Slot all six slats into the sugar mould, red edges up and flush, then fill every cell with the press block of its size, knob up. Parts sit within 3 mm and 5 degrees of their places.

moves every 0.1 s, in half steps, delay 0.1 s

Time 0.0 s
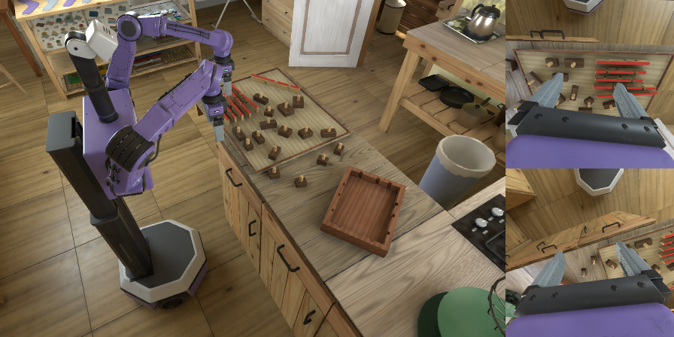C549 R465686456499600499467500594094e425634383 L466703545501600498466502594094e386632543

hold
L500504507500506500500
L504508519500514500500
L508516536500526500500
L510524552500534500500
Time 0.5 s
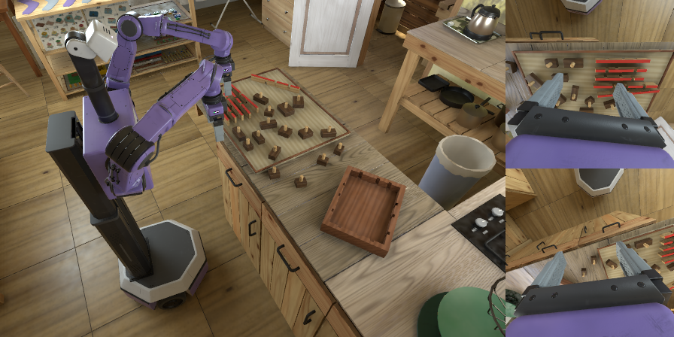C549 R465686456499600500467500594094e425634383 L467704546501600498470503595094e386633544

L512528562500542500500
L512530565500546500500
L513530567500546500500
L515530566502546499500
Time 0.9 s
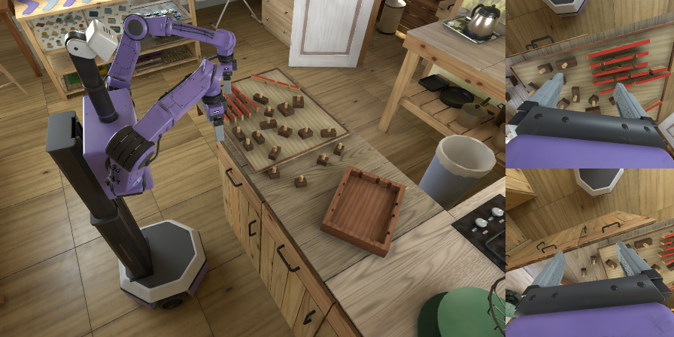C549 R465686456499600500467500594094e425634383 L469709557500600497495503600094e389636552

L515530566502546499500
L514528564502546499500
L512524558500540500500
L508520546500532500500
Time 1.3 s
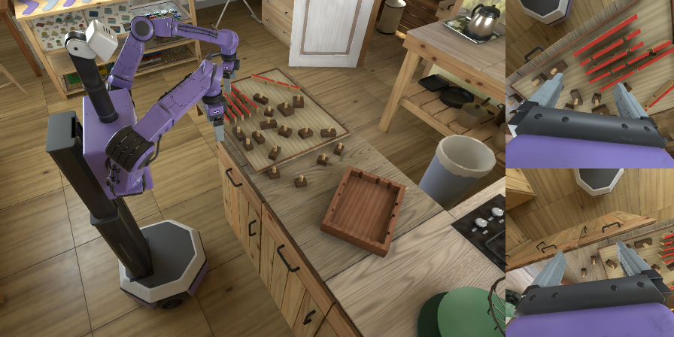C549 R465686456499600500467500594094e425634383 L472714569500600497522503597094e391642560

L505514531502520499500
L502506513502510499500
hold
hold
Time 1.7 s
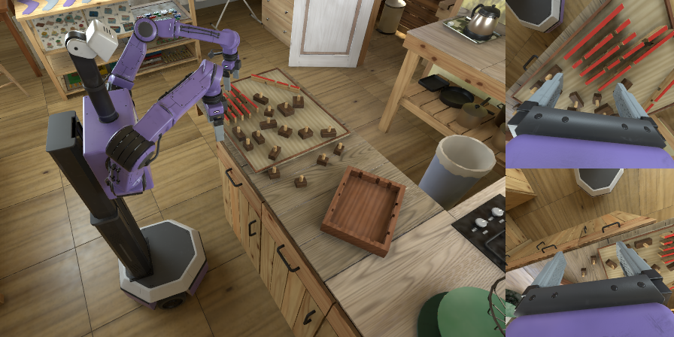C549 R465686456499600500467500594094e425634383 L473716575499600498534502594094e392646563

hold
L501502502500502500500
L501506509500508500500
L503512518500516500500
